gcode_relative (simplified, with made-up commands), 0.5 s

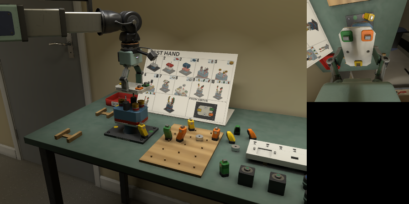R 585 -346 184, 1 0 -100, -100 4 -1, 78. Base. Camera -176 -850 456, 82 45 -35, 47 -88 -2

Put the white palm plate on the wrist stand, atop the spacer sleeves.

G91 G1 X-6.2 Y2.7 Z0.0 A-0.1 B-0.2 C1.3 S67.8
